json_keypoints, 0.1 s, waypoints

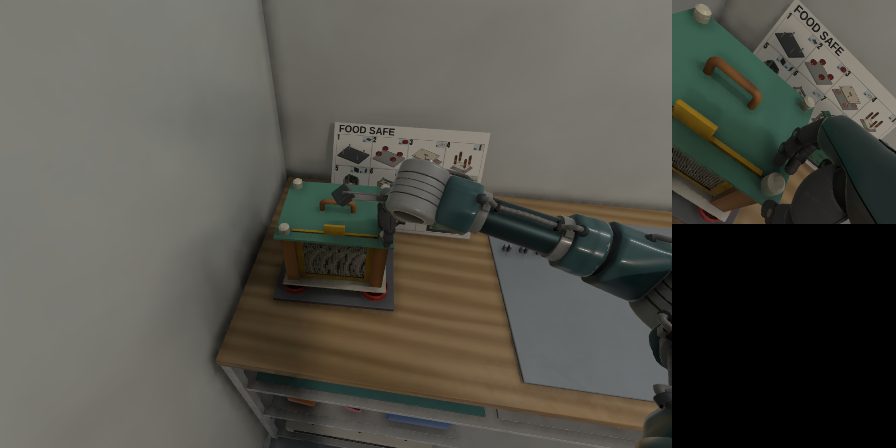R 555 -144 240, 0 0 -100, 99 -14 0, 34, tips 15 22 125, 24 71 126, 6 71 125, -10 40 66, -22 39 60. Base. Head -5 46. Camera 134 -11 715, 69 -5 -72, -8 -100 0
{"arm": {"points": [555.0, -144.0, 360.2, 528.2, -140.5, 240.3, 581.3, -147.8, 240.2], "thumb": [15.5, 22.3, 124.8], "index": [23.7, 70.6, 125.6], "middle": [6.0, 71.1, 125.2], "ring": [-9.9, 40.3, 65.9], "little": [-21.6, 38.6, 59.7]}, "base": [0.0, 0.0, 0.000], "head": [-0.079, 0.807]}

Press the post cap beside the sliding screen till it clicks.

{"arm": {"points": [555.2, -144.5, 357.3, 528.7, -140.5, 237.4, 581.5, -147.9, 237.3], "thumb": [15.4, 23.2, 124.5], "index": [24.5, 70.5, 125.5], "middle": [6.1, 71.2, 125.2], "little": [-21.5, 38.6, 59.8]}, "base": [-0.1, 0.2, 0.000], "head": [-0.077, 0.802]}
